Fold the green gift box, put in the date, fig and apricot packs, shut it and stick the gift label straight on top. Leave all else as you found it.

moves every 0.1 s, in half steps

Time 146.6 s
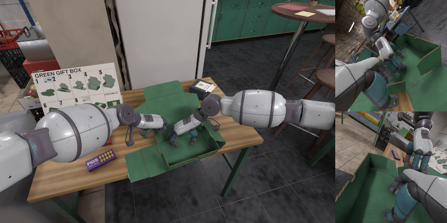C543 R515674383500600500400500495055t522518653i530594654m506594654e639592341 L480658386494595530409507460049t521477653i529408655m506407654e413559272

Rt500506500
L499508506
Rt499505500i500500501m500501500
hold
Rt499504500i500501500 Lt500496500i500502500m500502500
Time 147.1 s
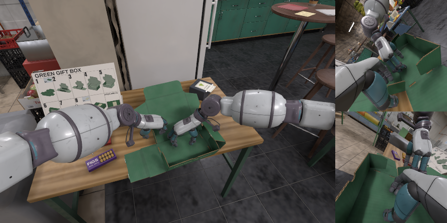C543 R515674383499600500400499495056t522518653i530593654m506595654e639592341 L480659386494595530409507460049t521477653i529408655m506407654e413559272

Ri500501500 Lt500493500i500505500m500505500
Li500505500m500505500
Rt500506500i500499500 Lt500495500i500505500m500505500
Rt500510500i500497500m500499500 Lt500496500i500505500m500505500
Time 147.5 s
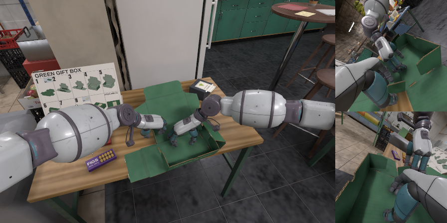C543 R515674383500600500400500495056t522518652i530593654m506595654e639592341 L480659386494595530409507460037t522470653i529413655m506413654e413559272

Rt500511500m500498500 Lt500496500i500505500m500505500
Lt500496500i501505500m500505500
Lt500496500i501505500m500505500
Rt500508500i500498500m500501500 Lt500496500i500505500m500505500
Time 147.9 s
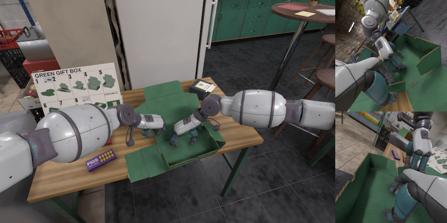C543 R515674383500600500400500495055t522518653i530594654m506593654e639592341 L480659386494595530409507460026t522465653i530420655m506419655e413559272

Rt500506500i500499500 Lt500496500i500505500m500505500
Rt500505500 Lt500495500i500506500m500505500
Rt499504501i500500501m500501501 Lt500495500i500506500m500505500
Lt500495500i500506500m500505500
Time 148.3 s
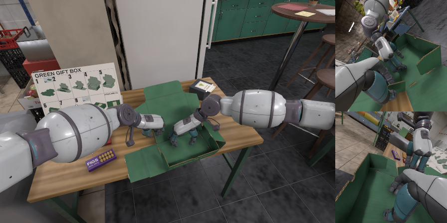C543 R515674383500600500400500495055t522518653i530594654m506594654e639592341 L480659386494595530409507460013t522460653i530427655m506426655e413559272

Lt499495500i500506500m500505500
L498508504t499495500i500506500m500505500
R506548498i500501500 Lt500495500i500506500m500505500
Rt499503500m500502500 Lt500495500m500505500
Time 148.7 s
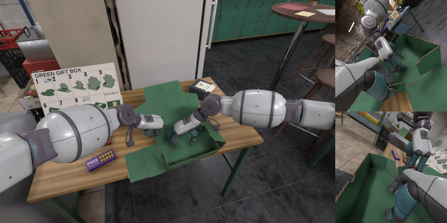C543 R515674383500600500400500495055t522518653i530593654m506594654e639592341 L480659386494595530409507460002t521455654i530434655m506431655e413559272

Ri500502500 Lt501492497i500506497m500503498
Lt503477491i499514493m500507495
Rt499502500 Lt505464483i498522489m501512493
Lt505463482i498524488m501513493
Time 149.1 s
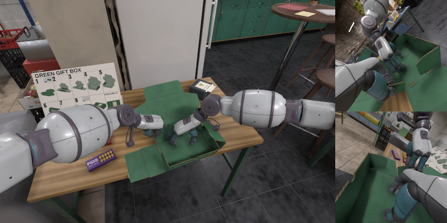C543 R515674383500600500400500495055t522518653i530594654m506594654e639592341 L480659386494595530409507460000t521452653i531436654m506432654e413559272

Rt499503500
Rt499504500i500500501m500501500 L499506503501500502500i497524488
Rt500506500 L507508488507498507500
Ri500499500m500500501 L513510477512498511500
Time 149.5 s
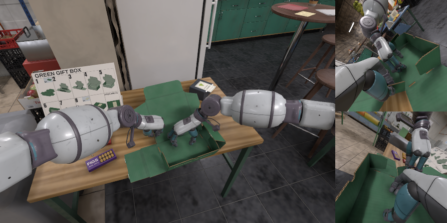C543 R515674383499600500400499495056t522518653i530593654m506595654e639592341 L480659385492594532409506459000t521451652i530435654m506432654e413557272

Rm500499500 L515512475512498511500
L511514481510498508500e515428526
Rt499505500 L514518481505500504500e506470508
Rt499506500 L515518480503502505500e484532477
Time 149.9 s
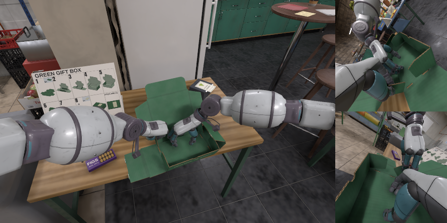C543 R515674383500600500400500495056t522518652i530594654m506595654e638592341 L483659381487590541409505459000t520451652i529435654m506433653e414545275

Rt499507500 L510520479506500506500e469578451
Rt499508500i500498500 L508524476512498507500t507465483i499526487e467598438
Rt500509500 L508528473514498507500
L510536472517498508500
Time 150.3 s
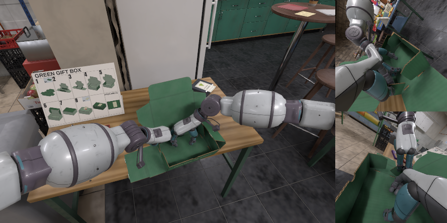C543 R515674383500600500400500495056t522518652i530594654m506595654e639592341 L485661376482585549409504459000t520451652i530435655m506433653e408563263

Rt500508500 L508540473516498506500
L508544476513498505500
Rt500506500 L505540482511500505500
Ri500499500 L500534490
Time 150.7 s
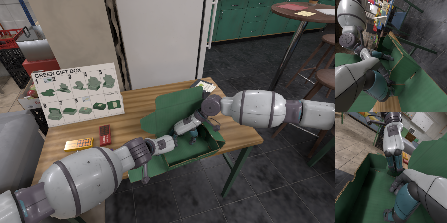C543 R515674383500600500400500495055t522519653i530594654m506594654e639592341 L487665371477578558409504459000t519451652i531435655m506433653e407580252

Rt500505500 L499524498500500500500
Rm500501501
hold
R504542499i500499501 L497524499
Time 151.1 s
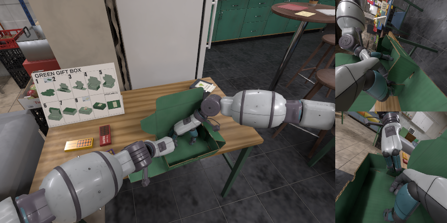C543 R515674383500600500400500495055t522518652i529594654m506594654e639592341 L487666371477577560409505460000t519451652i531435655m506433653e407581251

R504516499
R506484498501498504500e520490501
R503446498499496503500i501499500e523470506
R501408497499494503500t500498501i500502500m500501500e521454510
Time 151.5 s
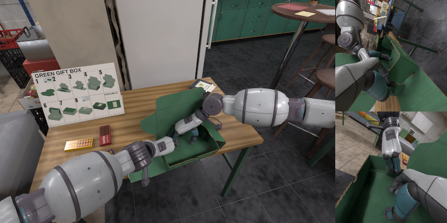C543 R516669383499600500400499494051t522523653i530593654m506595655e642590341 L487666371477577560409505460000t519451652i531435655m506433653e406581250

R508398497498492501500i500503500e521452510 Le506510501
R518404498498488501500e526456506
R534414504498486504500e538468499
R554428509497484509500e553480489
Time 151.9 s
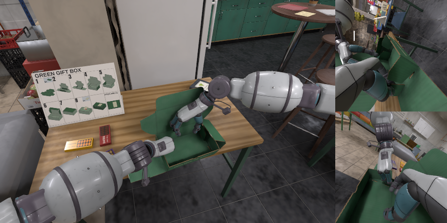C543 R519648382496600500401497486056t521520653i530596654m506596655e648580343 L487666371478577560409505460000t519451652i531435655m506433653e406582250

R581460516493484519500e569506473
R601488524491484526500e577526460
R613508528490484528500e574538452
R610514527490484528500e562540453
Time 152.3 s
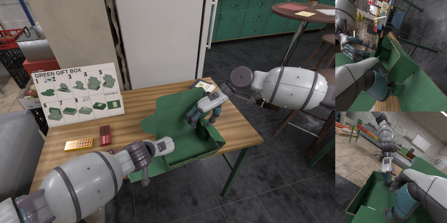C543 R538642386481598496405480476056t521520653i530596654m506596655e663583335 L487666371477577560409505460000t519451652i531435655m506433653e406582250

R594522521489486529500e546542457
R574530517489488529500e527546465
R545544513490494531500e509554470
R521552510490498531500e493558476
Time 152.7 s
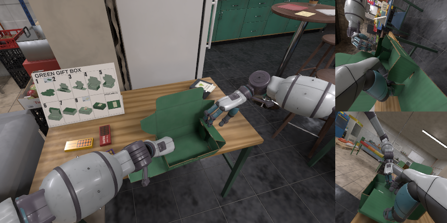C543 R553645389461591487414459470056t521520653i530596654m506596655e670592328 L487666371478577560409505460000t519451652i531435655m506433653e406582250

R505542504492500520500
hold
hold
hold
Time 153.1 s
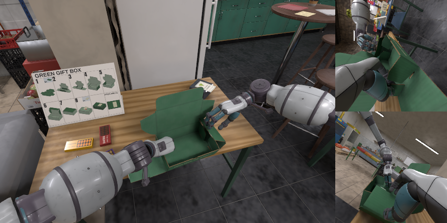C543 R553650389453587484418450472056t521520653i530596654m506596655e669597326 L487666371478577560409505460000t519451652i531435655m506433653e406582250

hold
hold
hold
R500504500
hold
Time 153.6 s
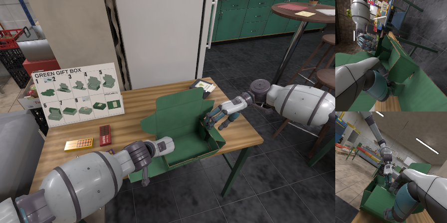C543 R553650389453587484418450472056t521520653i530596654m506596655e669597326 L487666371478577560409505460000t519451652i531435655m506433653e406582250

R498502501
hold
hold
R513506508 L498520501494498499500
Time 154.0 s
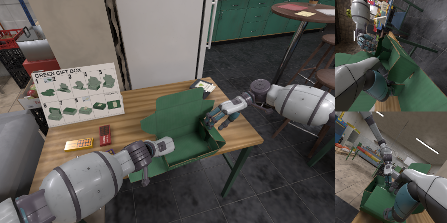C543 R553650389453587484418450472056t521520653i530596654m506596655e669597326 L487666371478577560409505460000t519451652i531435655m506433653e406582250

R525508512498498501500 L497518502492498498500
R518514509 L497516502489500498500
R496520501 L497514502491500497500
R467518491498500501500
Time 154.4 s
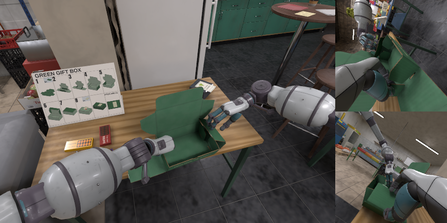C543 R555652390452586483419449472056t521520653i530596654m506596655e669598325 L487665372479579557409505459000t520451652i531435655m506433653e406579252

R450512483 L496516501494500499500
R443512480501500494500e482500510
R449518481505500487500
R456530481509500477500
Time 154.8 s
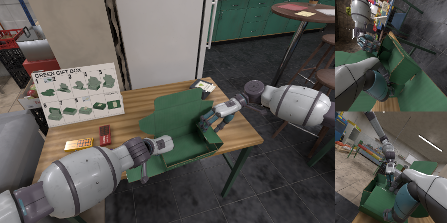C543 R546652386458590486415456471059t522517653i530596654m506596655e666597327 L487665372478580556409504459000t520451652i531435655m506434653e406578252

R460540484508498473500t499503500
R465542487507498471500t500505500
R471538489508498476500t501511500
R477530491504498488500t501518500e485492513
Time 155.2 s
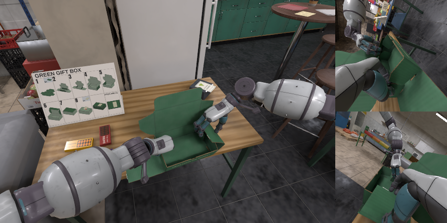C543 R543656385481598494407480468072t520504653i530596654m506596655e663590333 L486665372478580556409504459000t520451652i531435655m506434653e406579252

Rt501523500 Lt506464483m500510496
Rt502527499
Rt502530499
Rt502532498
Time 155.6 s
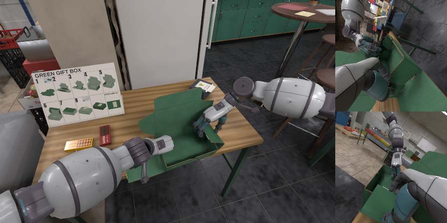C543 R543655385483598495407482468068t520508653i530596654m506596655e662588334 L487665372478580556409504459000t519451652i531435655m505434653e406579252

Rt502532498
Rt503533497
Rt503532496
Rt503530496
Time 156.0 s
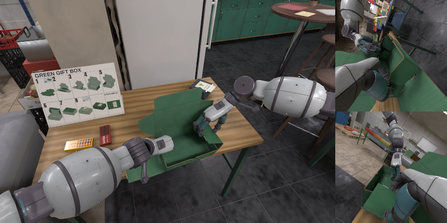C543 R543654385483598496407483468061t521516653i530597655m506598655e663587334 L487665372478580556409504459000t519451652i531435655m505434653e406579252

Rt503530495
Rt503530495i500498500m500497499
Ri500497500
Rt503530495i500496500m500495499
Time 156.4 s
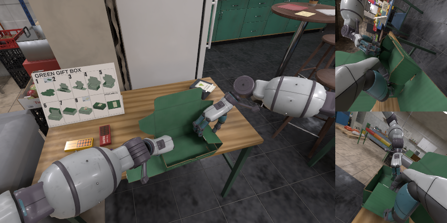C543 R543654385483598495407483468061t521518653i530599655m506600655e662587334 L487665372478580556409504459000t519451652i531435655m505434653e406579252

Ri500495500m500494499
R489530495492498513500
R495522496490500524500t503531495i500494500m500493499
R502512499485500534500m500492499
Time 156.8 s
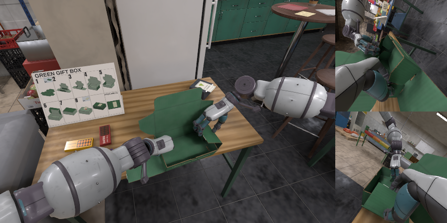C543 R543653385477597493408476469058t521521653i530599655m506599655e663588333 L486665372478580556409504459000t519451652i531435655m505434653e406579252

R513502505484500540500i500493500
R522492512485498539500i500493499m500498500
R533472516490500531500t503507498i500495499m500503500
R538464518491500523500t501498500e519506482
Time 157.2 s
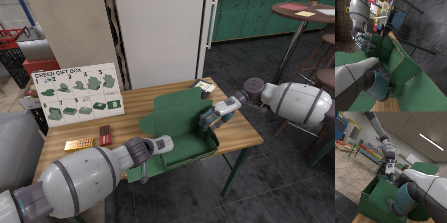C543 R547648387457589486416454471027t524546649i530592654m506594654e667596328 L486665372478580556409504459000t519451652i531435655m505434653e406579252

R548480518495500513500t500491502i500501500e520498487
R552504520497500507500t498480504i500503500e517498489
R543528517t498479503i500504500
R527532511t498484502
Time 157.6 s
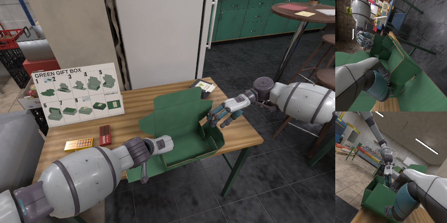C543 R557649390453587485418450472050t522525653i530595654m506596654e671596325 L487665372478580556409504459000t519451652i531435655m505434653e406578252

R511526505
hold
hold
hold
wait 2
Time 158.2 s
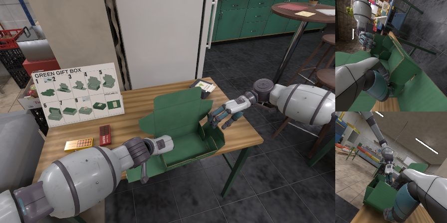C543 R557650391453587484418450472055t521520653i530596654m506596654e670597325 L487665372478580556409504459000t519451652i531435655m505434653e406578252

Lt505465483m502511495
hold
hold
R484494494504500485500
R467484486509500470500
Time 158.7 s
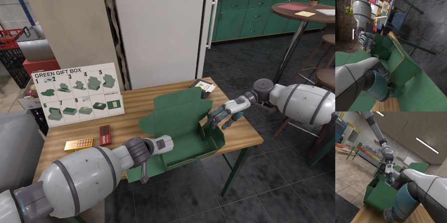C543 R557651390456588485416453472055t521520653i530596654m506596654e670596326 L487665372478580556409504459000t519451652i531435655m507434653e406578252

R454474483511500463500
R458474480513500465500e491444533
R468462485508500476500e494450526
R484450494e501462516
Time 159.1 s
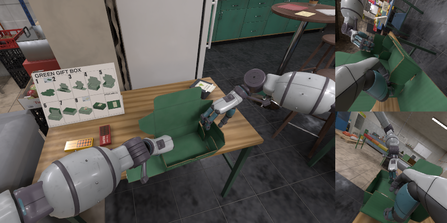C543 R549644387477597493408476469055t521520653i530596654m506596654e669585332 L486665372479580556409504459000t519451652i531435655m507434653e406578252

R505450504499500503500
R525460512498500511500
R555480524493500519500
R575504532491500526500
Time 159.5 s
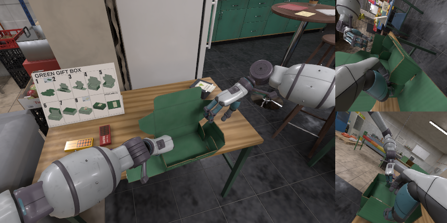C543 R554635388472596491409471469055t521520653i530596654m506596654e673583330 L486665372479580556409504459000t519451652i531435655m507434653e406578252

R580532533489500527500e523534470
R568546529491500526500e510536476
R542558520492500520500e496540483
R519564507493500514500e488542489
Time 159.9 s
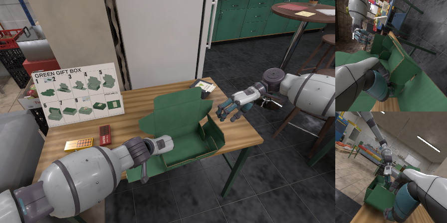C543 R567642394456588486416453472055t521520653i530596654m506596654e676590325 L487665372478580556409504459000t519451652i531435655m507434653e406578252

R504546502
hold
hold
hold
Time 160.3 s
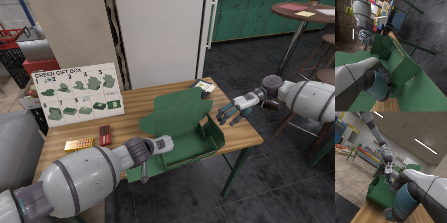C543 R567648394453587484418450473055t521520653i530596654m506596654e674594324 L487665372478580556409504459000t519451652i531435655m507434653e406578252

R498504501500500500500
hold
R494508499
R488516496
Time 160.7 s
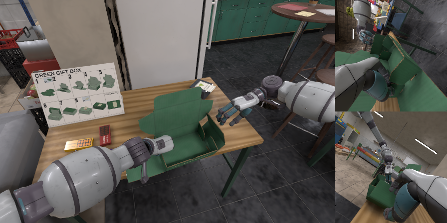C543 R567648393453587484418450473055t521520653i530596654m506596654e674594324 L487665372478580556409504459000t519451652i531435655m507434653e406578252

R473518489
R457508486499500503500
R447498483
R446498481e486504505
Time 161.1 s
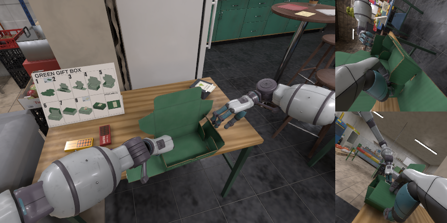C543 R559650390452586484418449472055t521520653i530596654m506596654e672597324 L487665372478580556409504459000t519451652i531435655m507434653e406578252

R446504481e486504507
R446510481e483510507
R448520480499500498500e480512506
R451520485503500493500
